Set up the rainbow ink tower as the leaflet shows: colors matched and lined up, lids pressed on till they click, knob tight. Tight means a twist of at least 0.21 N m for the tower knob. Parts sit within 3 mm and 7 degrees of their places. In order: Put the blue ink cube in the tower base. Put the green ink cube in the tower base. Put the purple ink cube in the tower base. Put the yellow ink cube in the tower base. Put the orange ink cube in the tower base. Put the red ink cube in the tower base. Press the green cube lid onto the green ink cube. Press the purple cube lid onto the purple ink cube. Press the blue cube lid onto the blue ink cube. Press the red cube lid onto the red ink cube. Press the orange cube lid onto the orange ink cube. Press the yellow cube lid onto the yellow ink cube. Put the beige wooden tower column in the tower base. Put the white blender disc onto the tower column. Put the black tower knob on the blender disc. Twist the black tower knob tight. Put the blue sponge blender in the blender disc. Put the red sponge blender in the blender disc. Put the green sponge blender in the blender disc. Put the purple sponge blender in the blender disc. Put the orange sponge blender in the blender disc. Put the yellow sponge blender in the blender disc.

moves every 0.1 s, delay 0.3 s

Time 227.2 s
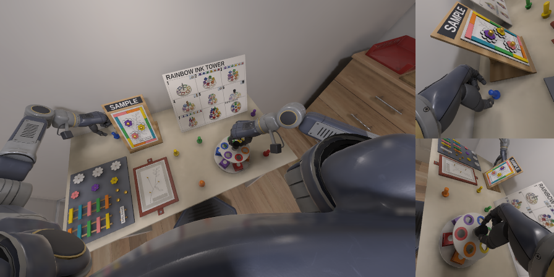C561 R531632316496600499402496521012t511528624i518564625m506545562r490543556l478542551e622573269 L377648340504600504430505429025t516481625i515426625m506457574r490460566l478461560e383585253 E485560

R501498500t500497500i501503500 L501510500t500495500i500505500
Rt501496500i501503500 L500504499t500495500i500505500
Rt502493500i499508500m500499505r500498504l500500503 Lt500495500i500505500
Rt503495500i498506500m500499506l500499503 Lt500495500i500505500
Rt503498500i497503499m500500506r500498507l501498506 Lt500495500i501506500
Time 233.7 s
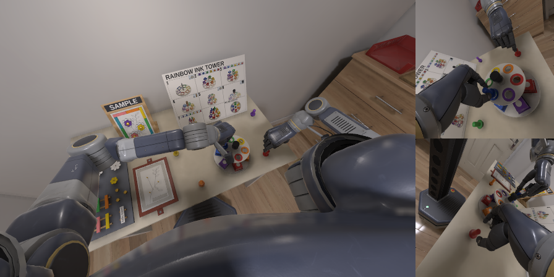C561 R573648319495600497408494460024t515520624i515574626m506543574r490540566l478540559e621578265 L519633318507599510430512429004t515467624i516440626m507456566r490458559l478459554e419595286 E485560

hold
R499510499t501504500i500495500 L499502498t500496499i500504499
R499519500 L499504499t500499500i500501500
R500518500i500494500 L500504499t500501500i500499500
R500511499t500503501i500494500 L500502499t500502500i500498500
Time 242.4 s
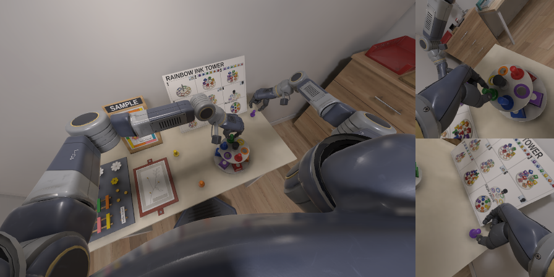C561 R566649383495600502409495541018t515523625i515570626m506543574r490540566l479539559e605582300 L527634326505600506401506484004t516468625i516443626m507455563r490457556l478458551e426580295 E485560

R499510500t500506500i500493500 L499502499t501494498i501506498
R498519500 L498505499t499500500i500501500
R499518499t500506500i500493500 L498505499t500502500i500498500
R500510499t500505500i501493500 Lt500503500i499497500
R500504498t500504500i501493500 L499501499t501503500i500496500
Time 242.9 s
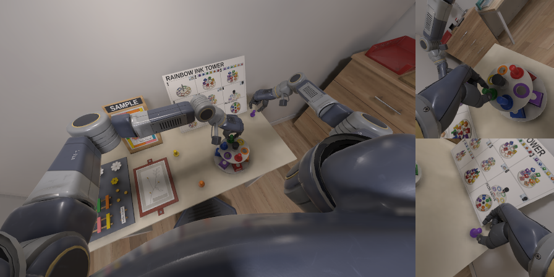C561 R566652383495600502409495541014t515526625i515567626m506543574r490540566l479539559e605583300 L527636326505600506401506484004t516468625i517442626m507455563r490457556l478458551e426581295 E485560

Rt500505500i501492500 Lt500507500i499491500m500500502r500501502l500501501
Rt500502499i500496499 Li499490500m500503504r500503503l500502504
R499499499t500507498i501492497m500500499r500500499l500501500 Li499493499m500501507r500502506l500501503
Rt501511496i502489495m501500497r500500497l501501498 Lt499501499m500500506r500501504l501501505
Rt501513496i502488496 Lt499500500m500499506l501501504
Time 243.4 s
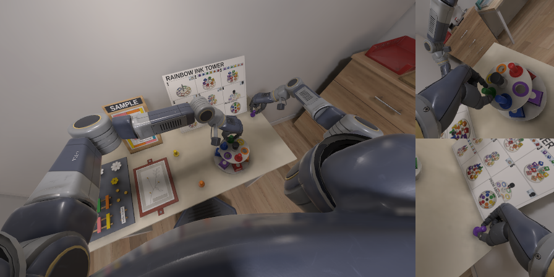C561 R566657383495600502409494541005t515531625i516559627m506543574r490540566l479539559e603587301 L527637326505600506401506484014t516474625i516435626m507456564r490458557l478459552e426582294 E485560

Rm500500497r500500497l501500497 L500497498m500500505r500500502l501501504
Rm500500497r500500497 L499490497m500500502r500500502l500500502e500492503
R499497498m500500497l500500498 L497482496m499500502r500500502l500500502
R498491497m500500497r500500497l500500498 L489481488500497500500r500500502
R497483495500501500500e507490497 L479484479499494500500r500500502
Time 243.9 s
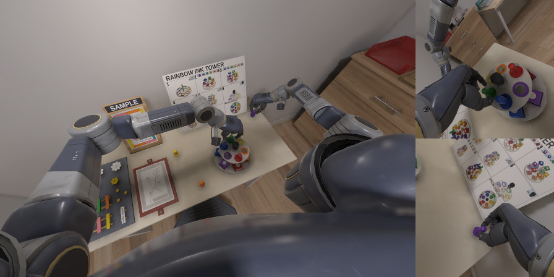C561 R566657383495600502409495541003t515532624i516558626m506543571r490540562l479539556e603587300 L527636326505600506401506484018t515477625i515430625m507457573r490460562l479461558e426582294 E485560

R493475488m500500497r500501497l500501498e513486490 L469495469499491500500r500500502
R488471479500502500500e517486483 L463506461499490500500
R483469471500502500500e519485477 L465512456498489500500
R479469466500502500500t502512497m500501497r499501498l500501498e519482476 L468515456498488500500
R479470464500503500500 L470517457498488500500
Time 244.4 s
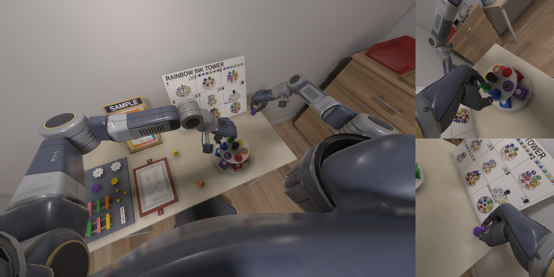C561 R564649379495600502410495542004t515532624i516558626m506544566r490540558l479540553e607583298 L517630315504600506404506474018t515476625i515430625m506457574r490460565l478461560e415577291 E485560

R479472463500503500500 L471517458498489500500
R475474463500503500500r500502499 L475517461499490500500
R470478463500503500500e509479485 L479519466499492500500
R468482463499503501500e507478489 L484520474499494500500
R469485462499503501500e504477493 L489519481499495500500
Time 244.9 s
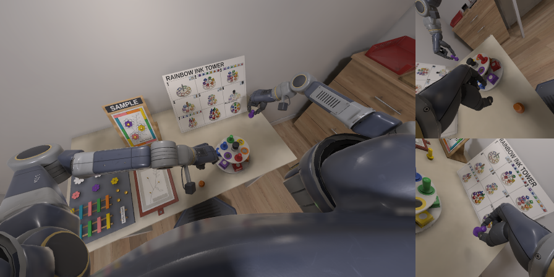C561 R554633361496600503412495547004t515532624i516558626m507545563r490541556l478541551e617573284 L500639292504600504412506453018t515476625i515430625m506457574r490460566l479461560e397588274 E485560

R471485460500503500500 L494515488
R473485458500504500500 L497510494
R475487457 L499506498
R478491455499503500500
R479497453499504500500
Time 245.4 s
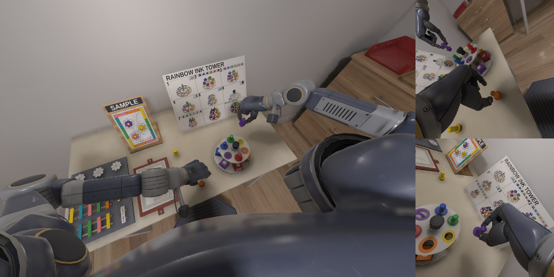C561 R538623340496600503415495553004t515532624i516558626m507545563r490543556l478541551e621560278 L494648282505600503417506445018t515476625i515430625m506457574r490460566l479461560e392597257 E485560

R479502453
R482510460500502501500
R486517470500502501500
R491520482500502500500
R496520491
